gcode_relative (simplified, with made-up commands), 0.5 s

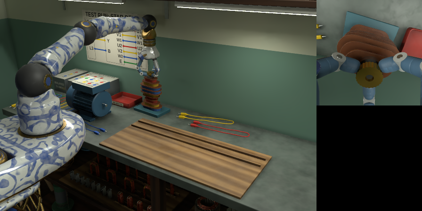R 690 16 185, 0 0 -100, 31 95 0, 29, tips 0 -22 132, 20 11 131, -19 11 131. Base. Camera -527 -944 693, 73 55 -39, 59 -80 -3

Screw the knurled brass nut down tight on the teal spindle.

G91 G1 X-0.4 Y-0.3 Z-0.1 A0.3 B-0.1 C-59.5 S13.7
